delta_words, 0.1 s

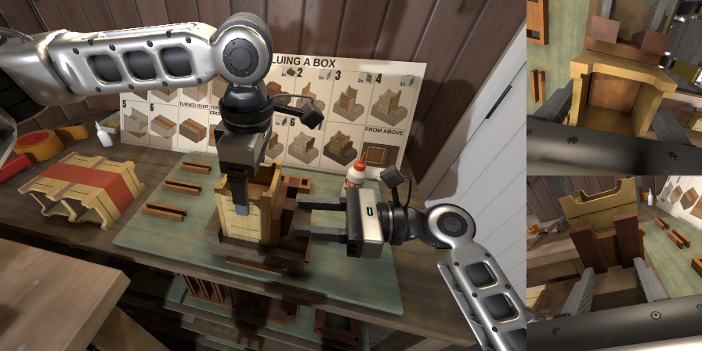R 71 323 250, -95 19 23, 24 0 97, 50. L -21 270 272, 0 100 0, -24 0 -97, 87. Base. Head 14 42. Camera 428, 0 67 74, 100 0 0

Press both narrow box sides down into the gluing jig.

R right 1 down 7 tipright 1 L up 4 tipaway 0 close 40 B500500500
